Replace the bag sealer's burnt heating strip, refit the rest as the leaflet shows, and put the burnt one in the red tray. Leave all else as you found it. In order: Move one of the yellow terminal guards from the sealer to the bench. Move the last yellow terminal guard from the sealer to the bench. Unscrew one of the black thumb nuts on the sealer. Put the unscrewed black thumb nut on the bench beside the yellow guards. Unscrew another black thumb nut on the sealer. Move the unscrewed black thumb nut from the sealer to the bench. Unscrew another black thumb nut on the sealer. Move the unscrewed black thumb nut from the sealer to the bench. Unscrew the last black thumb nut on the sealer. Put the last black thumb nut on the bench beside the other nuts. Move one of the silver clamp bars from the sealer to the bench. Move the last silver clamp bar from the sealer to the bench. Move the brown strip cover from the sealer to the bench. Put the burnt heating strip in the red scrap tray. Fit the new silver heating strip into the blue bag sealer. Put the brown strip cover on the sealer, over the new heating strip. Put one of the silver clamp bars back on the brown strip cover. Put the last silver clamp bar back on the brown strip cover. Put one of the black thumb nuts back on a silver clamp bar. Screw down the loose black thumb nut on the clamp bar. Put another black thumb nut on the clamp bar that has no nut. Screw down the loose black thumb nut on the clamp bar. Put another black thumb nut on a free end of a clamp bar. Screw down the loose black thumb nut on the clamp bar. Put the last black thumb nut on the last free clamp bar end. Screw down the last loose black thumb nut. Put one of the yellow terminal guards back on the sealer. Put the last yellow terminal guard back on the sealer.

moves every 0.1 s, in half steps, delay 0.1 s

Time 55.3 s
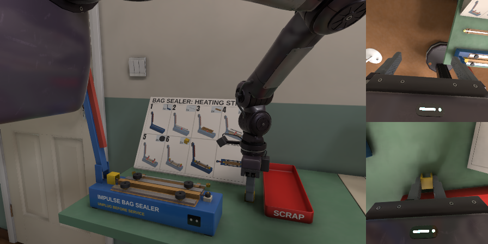C510 R547584401500600500535500594023e554469341 L404502452500600500594500465110e349427401

hold
hold
R499500497500500500514
R499500497500500500513
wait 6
R500492500
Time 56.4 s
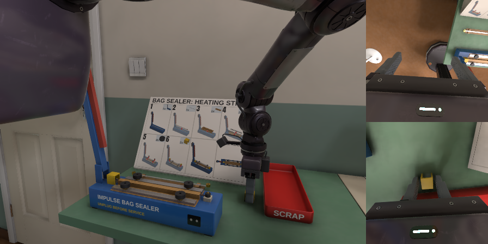C510 R547584401500600500535500594036e554469341 L404502452500600500594500465110e349427401

R500482500
R498468499501502498500
R496456498
R487450496
R475450492501500503500
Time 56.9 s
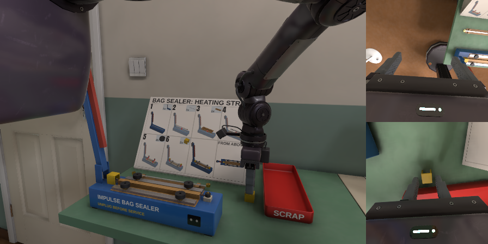C510 R547576401500600501536499593036e555466339 L404502452500600500594500465110e349427401

R457448488502500505500
R440448481503500508500
R432448480505500509500
R432450480504500511500e504482484
R428458482502500510500
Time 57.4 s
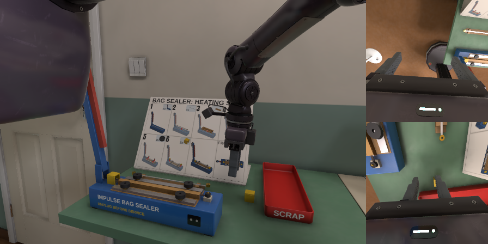C510 R532562398494600504536499593036e558462332 L404502452500600500594500465110e349427401

R426468488504500511500
R421480492505500513500
R416488494504500515500
R413492495504500515500
R411492496506500514500e493504519
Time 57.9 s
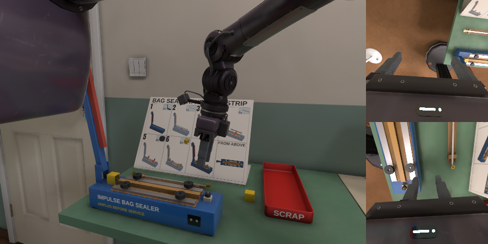C510 R511555395482598507537500593036e559460330 L404502452500600500594500465110e349427402

R411490496506500514500e495502520
R412490497506500514500e494508521
R412492497505500516500e493510523
R413492495505500516500e490512524
R412490497506500514500
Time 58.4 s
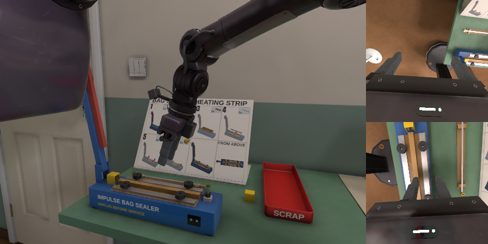C510 R486553395469594512537500593036e557462335 L404502452500600500594500465110e349426402

R417490497506500514500
R428498500
R442510505503498504500
R453514510
R462514510
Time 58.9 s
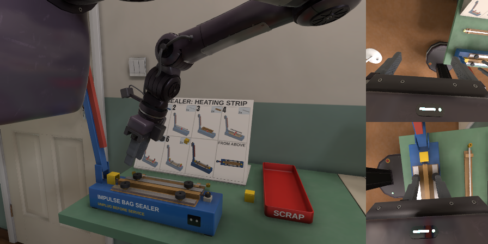C510 R466554395461591516536499593036e553466345 L404502452500600500594500465110e349427401

R471510504
R483506503e488500519
R491502500
hold
hold
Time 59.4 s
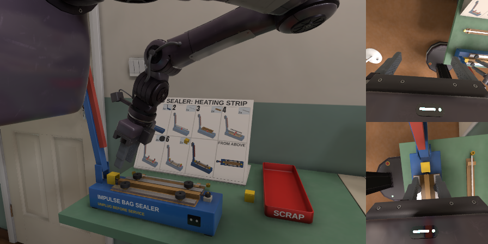C510 R460556397461591516536499593036e548467352 L403502452500600500594500465110e349427401

hold
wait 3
R499502497
R496504498
R494506499
R492506498
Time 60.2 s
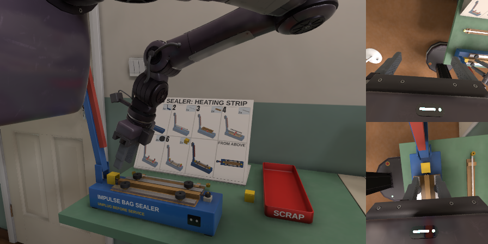C510 R459557397461591516536499593036e548468352 L404502452500600500594500465110e349427401

R492506498499500502500
R493508501
R493508501
R494506499
R494506499
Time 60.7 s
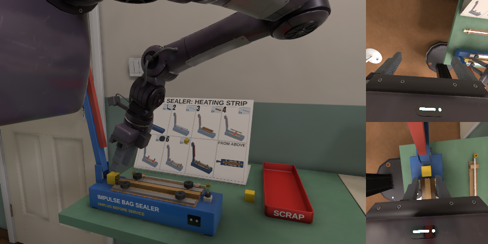C510 R457559398461591515536500593036e546470354 L404502452500600500594500465110e349427401

R491506500
R491506500
R494506499
R494506499
R494506499
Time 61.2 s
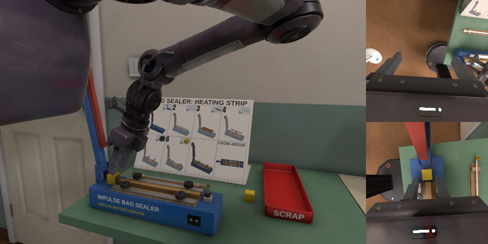C510 R455561398461591515536500593036e545471356 L403502452500600500594500465110e349427401

R494508499
R496508500
R498508499
R498510499
R498510499
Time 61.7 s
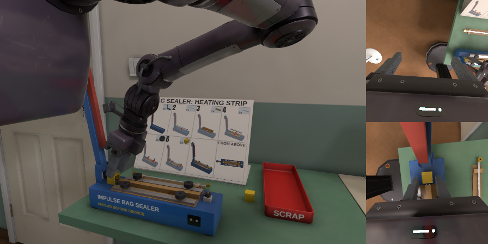C510 R453564399461591515536500593036e543473357 L403502452500600500594500465110e349427401

R496510498
R496510498
R498508499
R498508499
R496506498
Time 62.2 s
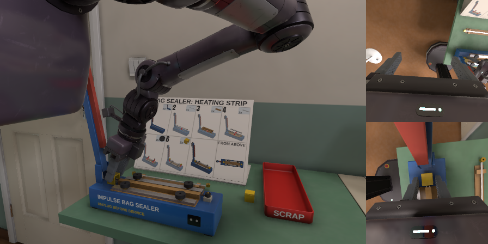C510 R453567399461591515536500593036e542475358 L403502452500600500594500465110e349427401

R496504498
R499502497
hold
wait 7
R503498499
R504498502
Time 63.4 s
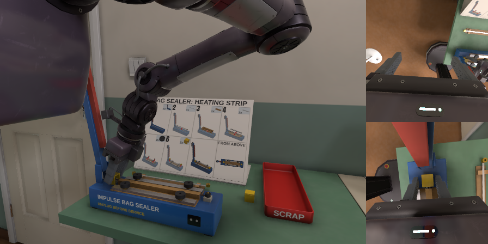C510 R452568399461591515536500593036e542476359 L403502452500600500594500465110e349427401

hold
R501500498
hold
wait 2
R501498498502502501495
hold
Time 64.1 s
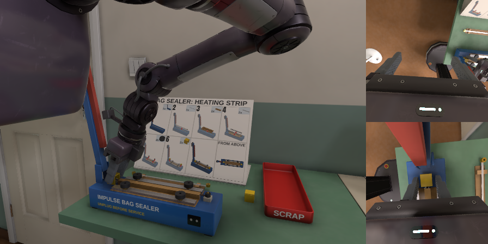C510 R452568400461591516536500593036e542476359 L403502452500600500594500465110e349427401

R502498496500500500500
R501500498500500500495
R501500498500500500500
R499498497500500500495
hold
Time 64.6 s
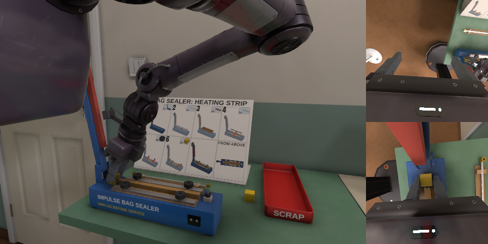C510 R453568400460590516537500593027e542476358 L403502452500600500594500465110e349427401

R501498498500500500495
hold
R501500498500500500495
hold
R501500498500500500504
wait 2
R501498498
R501496498
R501494498e498490504
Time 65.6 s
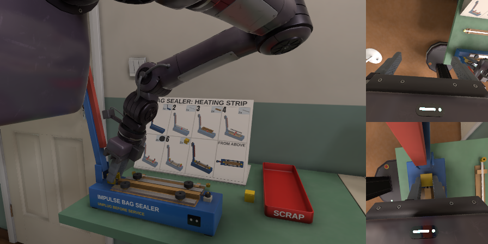C510 R453568399460591515537500593023e542476358 L403502452500600500594500465110e349427401

R501490498502498501500
R501488498
R501488498
R501486498501500498500
R502486496
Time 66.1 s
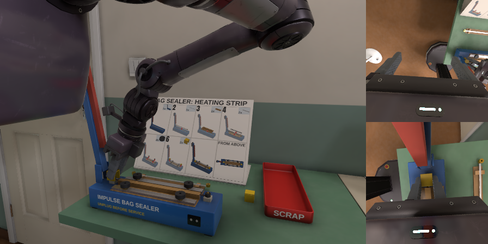C510 R452565399460590516536500593023e542474358 L404502452500600500594500465110e349427401

R502488496
R502488496
R502488496
R502488496
R502488496
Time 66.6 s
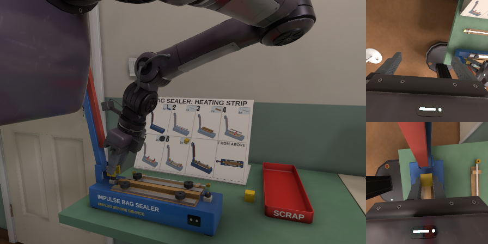C510 R453562399461591516536499593023e543472358 L404502452500600500594500465110e349427401

R501492498
R501494498
hold
hold
hold
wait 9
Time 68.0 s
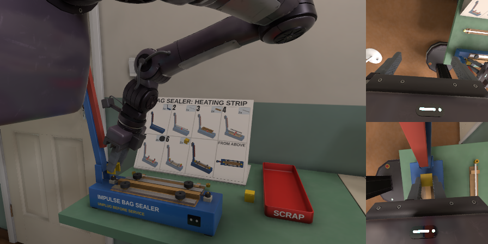C510 R453560399461591516536499593023e543471358 L404502452500600500594500465110e349427401

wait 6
R506496496
R515492496
R529488496
R543486494
R560488492
R574494490497500501500e535484448
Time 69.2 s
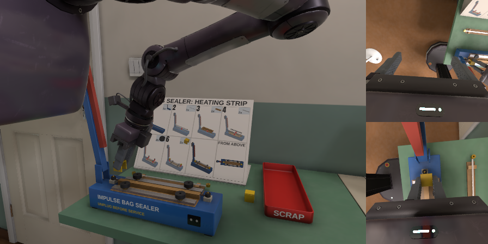C510 R457559399461591516536499593023e547469353 L403502452500600500594500465110e349427401

R581498489
R586500489500500500500
R589502488
R589500488
R588500490
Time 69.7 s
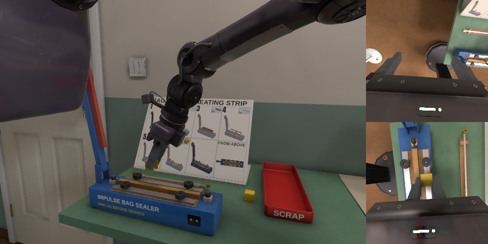C510 R479557397460590515536500593023e557467335 L404502452500600500594500465110e349426402

R588500490e511490450
R588500490
R588500490
R586502489
R583506490
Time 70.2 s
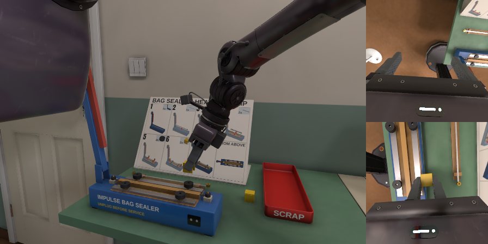C510 R507558394460590515536500593023e561465320 L404502452500600500594500465110e349426402

R580518488
R575530484
R573536483
R572536485e500504500
R565538485e500502509
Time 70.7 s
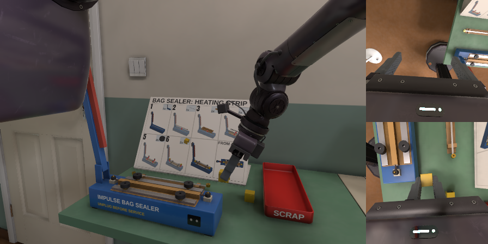C510 R527563391460590515536500593023e562467313 L404502452500600500594500465110e349426402

R554538491
R533542492
R516544495
R505540498
R500532500
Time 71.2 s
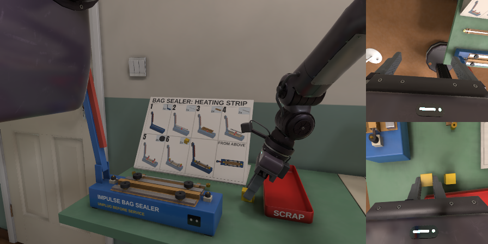C510 R541575388460590515536500593023e562469315 L404502452500600500594500465110e349426402

R498520499
R498510499
R499504497
hold
hold
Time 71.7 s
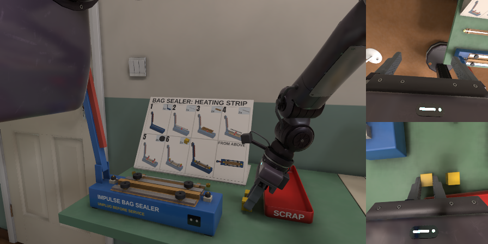C510 R542582388460590515536500593023e561471318 L404502452500600500594500465110e349426402

hold
hold
R498498499
R497498501
hold
hold
R496498498
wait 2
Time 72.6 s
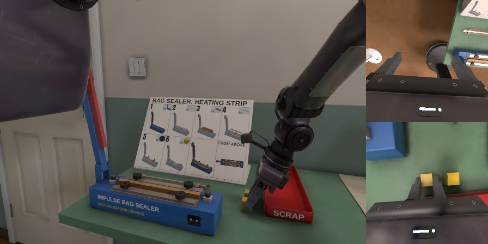C510 R542582389460591515536500593023e561471318 L404502452500600500594500465110e349426402

hold
R499500497
R499502497
R498502499
R498502499
hold
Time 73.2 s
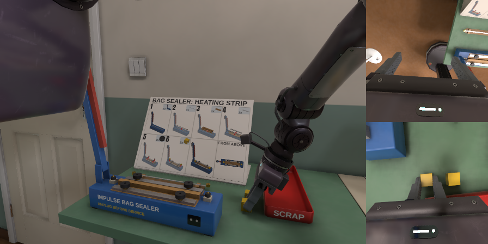C510 R542582389460591515536500593023e561472318 L404502452500600500594500465110e349426402

R498500499
R498502499
hold
R498502499
R498498499
hold
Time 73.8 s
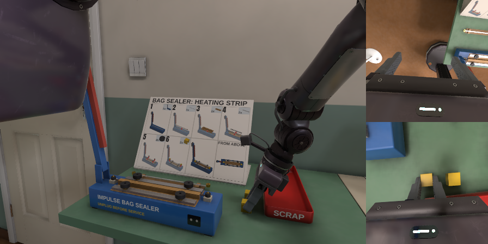C510 R542583389460590515536500593023e561472318 L404502451500600500594500465110e349426402

hold
hold
R499498497
hold
R499498497501500498514
R498498499501500498511
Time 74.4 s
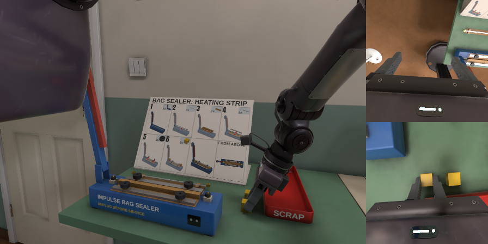C510 R542583389460591515536500593023e561472318 L404502452500600500594500465110e349426402

hold
hold
hold
hold
hold
